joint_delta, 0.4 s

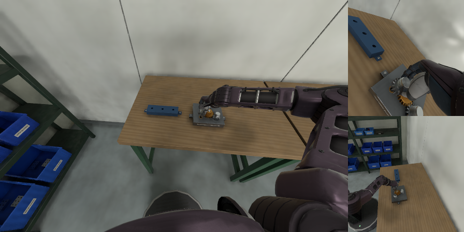R joints 98 60 -117 114 48 -52 71, 513 -222 92, 0 0 -100, 100 2 0, 19, tips 12 24 104, 20 56 105, 5 55 105, -8 36 47, -18 35 43. Torso joints 686. Base. Head -8 51. Camera 127 -13 551, 62 -8 -78, -14 -99 0

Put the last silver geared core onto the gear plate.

R494497503503491490519485t503526490i498486495m500489494r500500500l501499501 B500500500
